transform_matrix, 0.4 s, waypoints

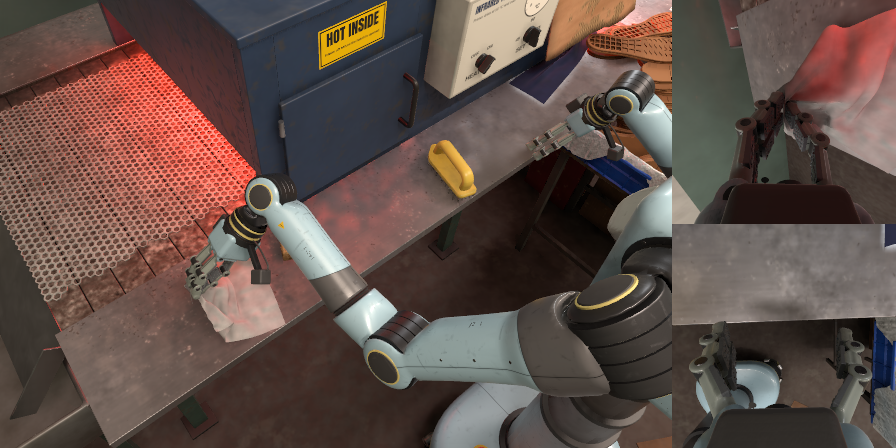R 432 -302 63, 46 -1 -89, 0 -100 1, 104. L 562 525 101, 10 70 -70, -12 -69 -71, 2. Camera 38 615 934, 47 -36 -81, -61 -79 0
right matrix: 0.888 -0.004 0.461 0.432 -0.001 -1.000 -0.007 -0.302 0.461 0.006 -0.888 0.063; gripper: 0.104
left matrix: 0.987 -0.120 0.103 0.562 -0.158 -0.693 0.704 0.525 -0.014 -0.711 -0.703 0.101; gripper: 0.002

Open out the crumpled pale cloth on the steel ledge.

right matrix: 0.888 -0.004 0.461 0.433 -0.001 -1.000 -0.007 -0.302 0.461 0.006 -0.888 0.063
left matrix: 0.987 -0.120 0.103 0.561 -0.158 -0.693 0.704 0.522 -0.014 -0.711 -0.703 0.100; gripper: 0.000
